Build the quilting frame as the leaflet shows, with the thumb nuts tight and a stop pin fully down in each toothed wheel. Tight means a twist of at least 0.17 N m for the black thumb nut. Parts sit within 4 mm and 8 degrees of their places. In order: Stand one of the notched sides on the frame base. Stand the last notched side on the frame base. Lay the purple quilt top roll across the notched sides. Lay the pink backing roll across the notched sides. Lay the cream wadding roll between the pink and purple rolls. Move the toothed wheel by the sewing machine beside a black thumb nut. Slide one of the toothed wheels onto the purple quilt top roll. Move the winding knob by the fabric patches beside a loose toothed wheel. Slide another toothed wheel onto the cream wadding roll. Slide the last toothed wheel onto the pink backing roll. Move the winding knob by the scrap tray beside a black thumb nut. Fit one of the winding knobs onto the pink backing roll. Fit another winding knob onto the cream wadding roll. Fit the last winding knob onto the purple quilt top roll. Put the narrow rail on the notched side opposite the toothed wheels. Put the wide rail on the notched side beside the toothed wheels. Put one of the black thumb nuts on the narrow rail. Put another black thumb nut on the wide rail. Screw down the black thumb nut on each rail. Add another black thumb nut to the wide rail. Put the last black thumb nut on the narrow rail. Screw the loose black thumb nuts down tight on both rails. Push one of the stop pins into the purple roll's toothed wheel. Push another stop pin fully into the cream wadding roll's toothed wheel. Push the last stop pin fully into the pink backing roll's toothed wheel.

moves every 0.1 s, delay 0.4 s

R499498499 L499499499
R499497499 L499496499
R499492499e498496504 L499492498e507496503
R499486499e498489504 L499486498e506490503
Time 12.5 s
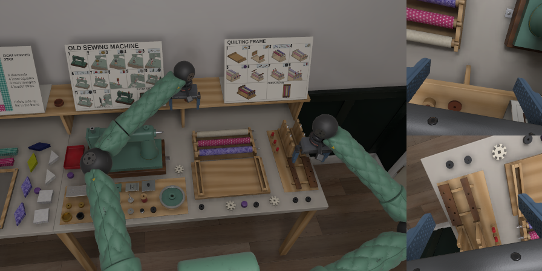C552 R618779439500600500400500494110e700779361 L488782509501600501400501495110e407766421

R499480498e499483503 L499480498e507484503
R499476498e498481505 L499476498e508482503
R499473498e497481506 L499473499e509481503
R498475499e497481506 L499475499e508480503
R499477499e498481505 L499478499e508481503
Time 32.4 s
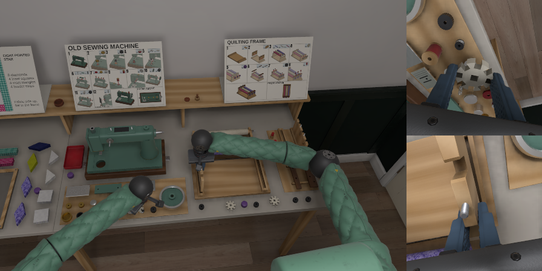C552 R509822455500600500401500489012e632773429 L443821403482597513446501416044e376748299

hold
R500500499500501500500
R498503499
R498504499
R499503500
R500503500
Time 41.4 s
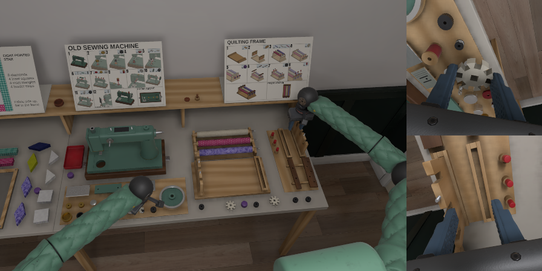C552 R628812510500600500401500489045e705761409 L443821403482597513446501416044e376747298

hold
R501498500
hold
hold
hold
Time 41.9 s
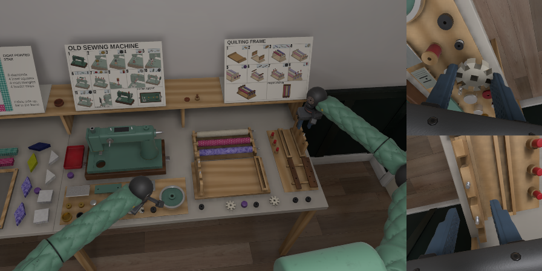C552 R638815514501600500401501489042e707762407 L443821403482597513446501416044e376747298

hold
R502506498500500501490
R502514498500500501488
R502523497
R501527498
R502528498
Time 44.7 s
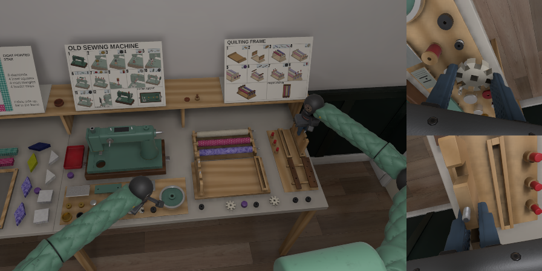C552 R634821507500600501401500489012e710765405 L443821403482597513446501416044e376747298

R462499462
R459502463
R458505465500500499500
R459507467
R459507468
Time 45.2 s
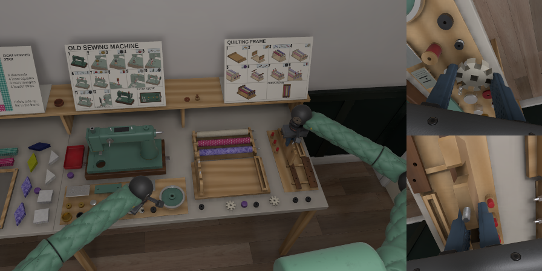C552 R614817486500600501401500489012e711766404 L443821403482597513446501416044e376747298

R462505471
R471503478
R482502486
R492500493
hold
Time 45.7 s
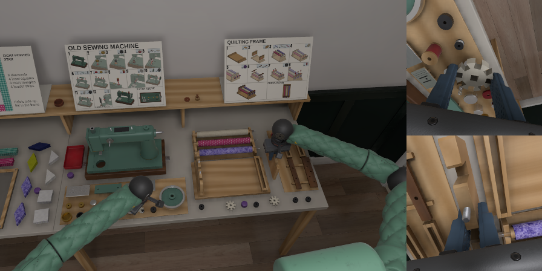C552 R592821468501600501401501489012e703770408 L443821403482597513446501416044e376747298

R501498499
hold
hold
R502503499
R503507500499500500500
R503507499
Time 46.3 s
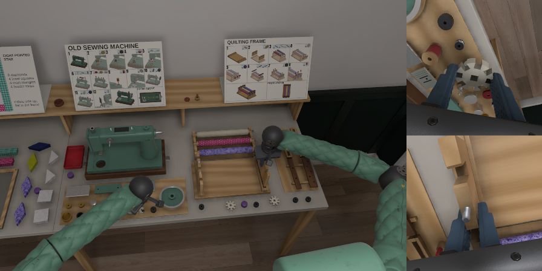C552 R583822461501600500401501489012e698772411 L443821403482597513446501416044e376747298

R503503499
R502501499
R501501500
R500501499
R500501499
R501500498
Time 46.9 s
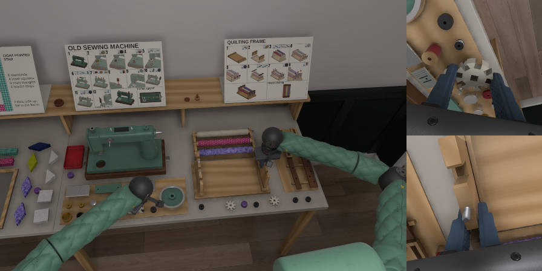C552 R583825461501600499401501489012e698773411 L443821403482597513446501416044e376747298

hold
R502500498
R502501498
R502501498
hold
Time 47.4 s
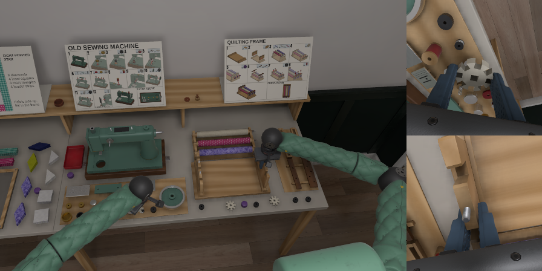C552 R583826461501600500401501489012e698774411 L443821403482597513446501416044e376747298

R501500499
hold
hold
R502502498
R502506498
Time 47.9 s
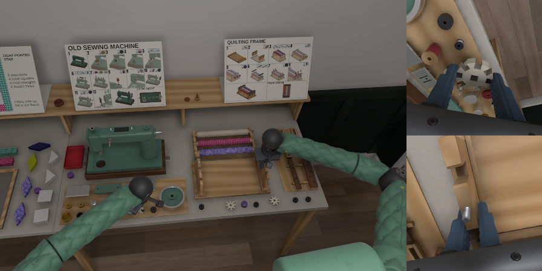C552 R583827461500600500401500489012e698774410 L443821403482597513446501416044e376747298

R502507498
R501505499
R501504498
R501503498500500500518
hold
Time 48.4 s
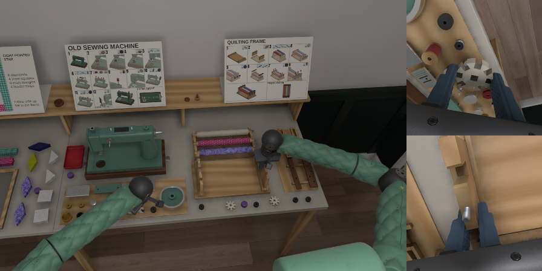C552 R583829461500600500401500489012e698775410 L443821403482597513446501416044e376747298

hold
hold
hold
hold
R502488499
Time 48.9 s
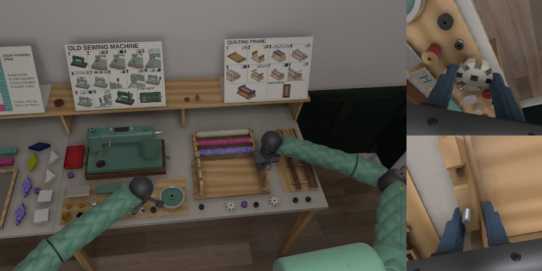C552 R583831461500600500401500489030e698776410 L443821403482597513446501416044e376747298

R502476499
R502464499
R500459499500502500500
R495462503500508501500
R489469508501514502500
R485477510502517502500
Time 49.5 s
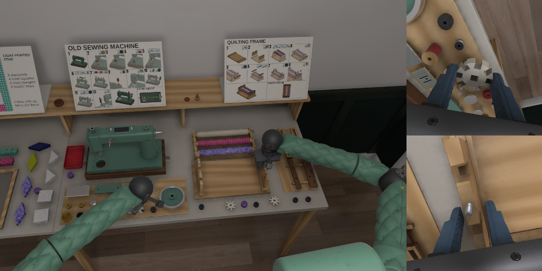C552 R583826461500600500401500489030e698774410 L443821403482597513446501416044e376747298

R484483510502518502505
R483486510502518502500
R484489510502518502500
R483493510502518502500
R482496510502519502500
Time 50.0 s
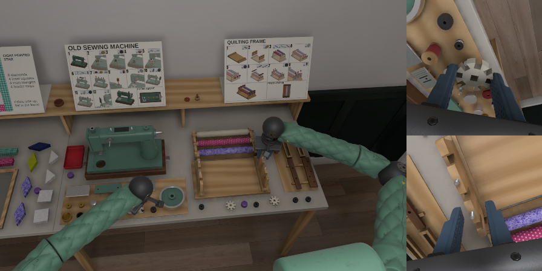C552 R580810463499600501400499504030e695768414 L443821403482597513446501416044e376747298

R482499510502518502500
R483502511502518502505
R482503512502518502500
R483504511502518502503
R484504510502518503500
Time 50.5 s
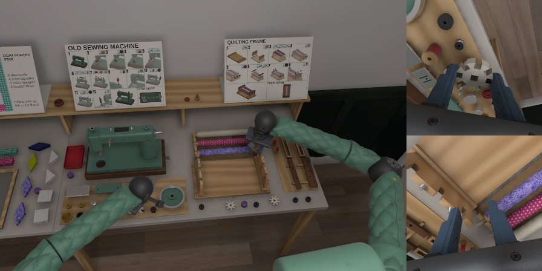C552 R569805469496600505409495541035e686767418 L443821403482597513446501416044e376747298

R484504510502519503500
R485504510502519502500
R485506510502518502504
R485507511502518502500
R485506510502518502500
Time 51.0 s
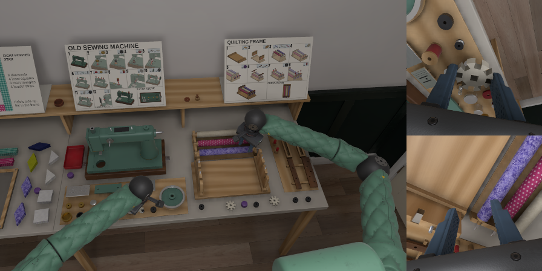C552 R560807475496599509425491566043e677770421 L443821403482597513446501416044e376747298

R485504510503518502500
R484503510503518502500
R485501509502518502500
R487500508502517502504
R491499506501513502500
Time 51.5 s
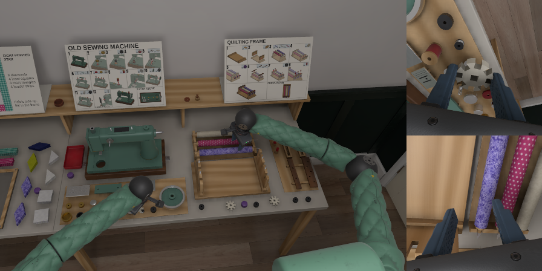C552 R551811481496599514456486589047e667773424 L443821403482597513446501416044e376747298

R494498504501508501500
R497498502501504500497
R500498499
hold
hold
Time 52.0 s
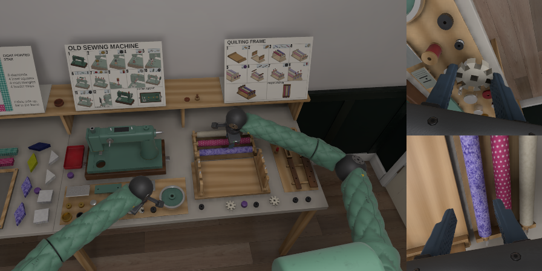C552 R543813486498598518485482597051e658775425 L443821403482597513446501416044e376747298

hold
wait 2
R501507501
R501517503500501501503
R502528505
R503534506
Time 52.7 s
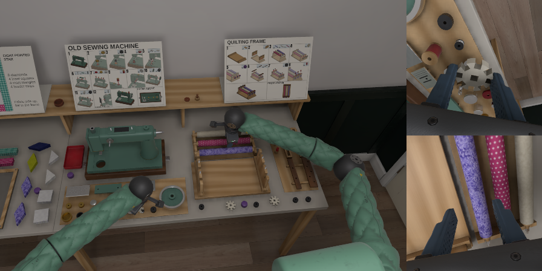C552 R542812486499598519489481598048e657775426 L443821403482597513446501416044e376747298

R503537507501500500495
R502535507
R501532506
R500527506
R500520504
